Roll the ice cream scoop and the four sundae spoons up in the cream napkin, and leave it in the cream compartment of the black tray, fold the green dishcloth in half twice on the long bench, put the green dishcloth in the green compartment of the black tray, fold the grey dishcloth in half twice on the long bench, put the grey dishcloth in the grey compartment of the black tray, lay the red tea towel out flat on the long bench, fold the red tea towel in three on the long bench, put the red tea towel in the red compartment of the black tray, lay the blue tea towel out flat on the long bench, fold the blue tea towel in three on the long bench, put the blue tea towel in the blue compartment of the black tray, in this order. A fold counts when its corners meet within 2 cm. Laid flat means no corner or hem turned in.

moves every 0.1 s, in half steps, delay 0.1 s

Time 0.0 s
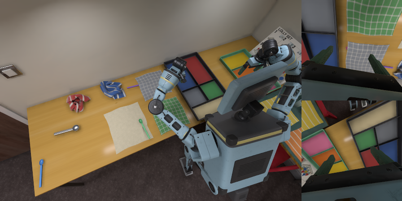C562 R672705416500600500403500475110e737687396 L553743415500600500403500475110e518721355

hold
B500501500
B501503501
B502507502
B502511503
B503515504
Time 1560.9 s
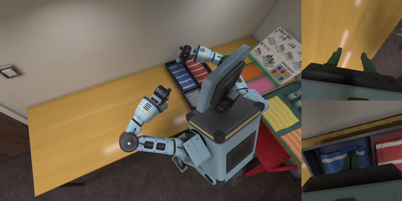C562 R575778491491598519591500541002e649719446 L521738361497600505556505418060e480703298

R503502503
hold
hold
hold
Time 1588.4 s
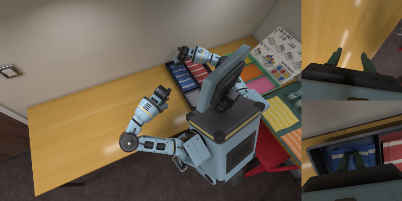C562 R571778489492598520591499541020e645720445 L521738361497600505556505418060e480703298

hold
R496504499500500500504
R496504499
R496504499
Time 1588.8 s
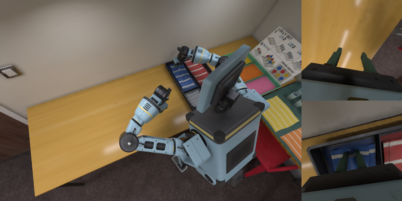C562 R570778489492598520591499541024e644720445 L521738361497600505556505418060e480703298

R496504499
hold
hold
R498504499500500500505
hold
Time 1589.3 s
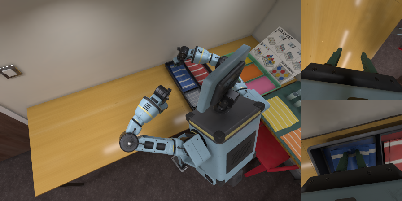C562 R570778488492598520591499541024e644720445 L521738361497600505556505418060e480703298

hold
R498504499500500500497
hold
hold
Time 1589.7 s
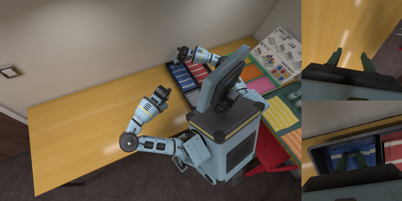C562 R570778488492598520591499541029e644720445 L521738361497600505556505418060e480703298

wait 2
R498502499
R498498499497500501500
R500496500
R500494500
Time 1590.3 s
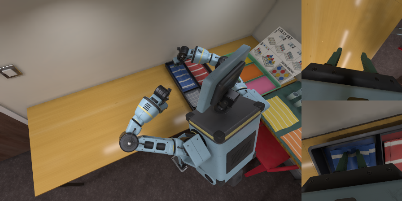C562 R570778488492598519591500541026e644720445 L521738361497600505556505418060e480703298

hold
hold
hold
R500500500500500500496
R500502500500500500491
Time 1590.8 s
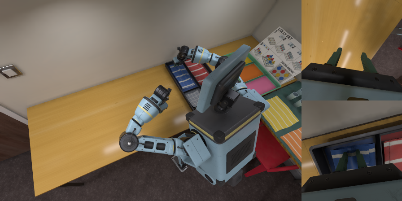C562 R570777488491598519591500541026e644720445 L521738361497600505556505418060e480703298

hold
R502502501502500501496
hold
hold
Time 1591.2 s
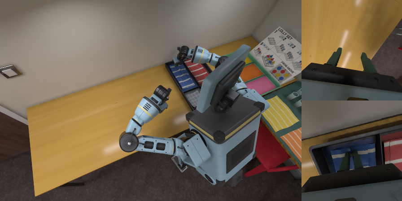C562 R570777488491598519591500541013e644720445 L521738361497600505556505418060e480703298

hold
R500500500500500500497
R500500500500500500497
R500500500500500500497
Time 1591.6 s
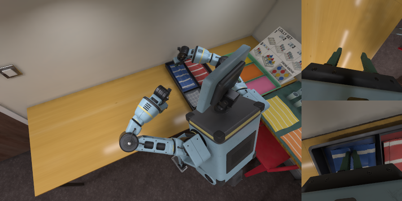C562 R570777488491598520591500541010e645720445 L521738361497600505556505418060e480703298

hold
R500500500501500498506
hold
hold
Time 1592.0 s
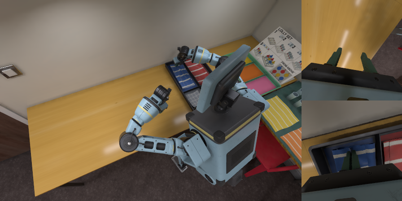C562 R570777488492598520591500541004e645720445 L521738361497600505556505418060e480703298

R500500500500500500497
hold
hold
R500500500500500500506
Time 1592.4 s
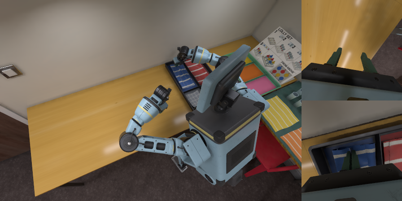C562 R570777488492598520591499541003e644720445 L521738361497600505556505418060e480703298

hold
hold
hold
R500500500500500500497
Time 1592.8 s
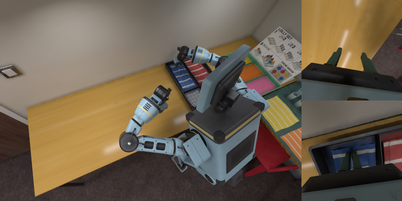C562 R570777488492598520591499541008e644720445 L521738361497600505556505418060e480703298

hold
hold
R500500500500500500504
R500500500500500500497
hold
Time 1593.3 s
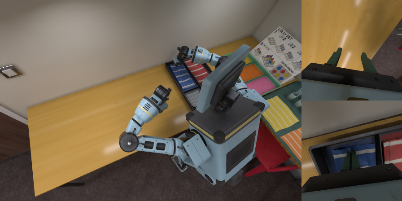C562 R570777488492598520591499541003e644720445 L521738361497600505556505418060e480703298

hold
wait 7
R500498500
R499496497501502498500
R499492497502502494500
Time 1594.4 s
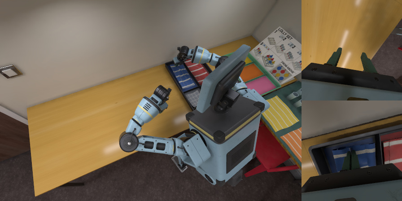C562 R570777488492598520591499541002e644720445 L521738361497600505556505418060e480703298

R499488497503500493500
R499488497505500493500
R499488497505502493500
R499490497505502493500
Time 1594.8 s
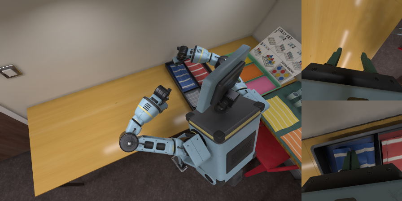C562 R570775488496597522591494540002e642718445 L521738361497600505556505418060e480703298

R501490498504500491500
R503490499504500491500
R502490501505502493500
R503490499505502493500
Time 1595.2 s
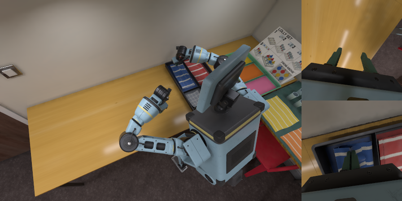C562 R570773487502597525591488539002e640716444 L521738361497600505556505418060e480703298

R506488500505500491500
R507488503505500491500
R507490503505500491500
R510494502505502493500
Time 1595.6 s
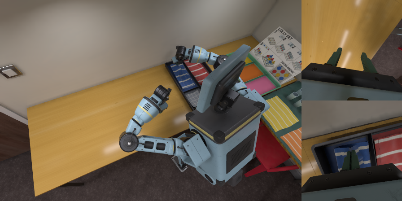C562 R571770488508595529591481538002e638715443 L521738361497600505556505418060e480703298

R510496502
R511498504501500498500
R513500505
R513502505501500498500
